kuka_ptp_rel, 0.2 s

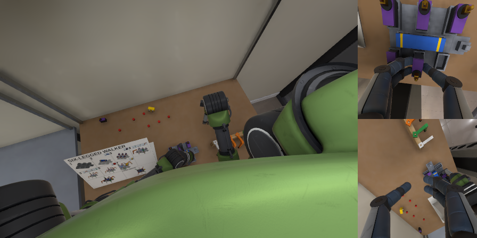R joints 0 -23 144 -16 -91 -158, 316 -247 319, -13 2 -99, -88 45 12, 25, tips 0 -22 146, 12 21 147, -12 21 147. L joints -70 -16 98 16 -47 153, 172 -84 81, 0 6 -100, 1 -100 -6, 15, tips 0 17 145, 12 -15 146, -12 -16 146. Torso joints 845. Base. Camera 85 -19 1006, 36 -12 -93, -32 -95 0

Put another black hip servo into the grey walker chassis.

R: GRIP(25.4)
L: PTP_REL {A1 -0.01, A2 0.27, A3 -1.39, A4 0.09, A5 1.14, A6 -0.05}
L: GRIP(0.8)
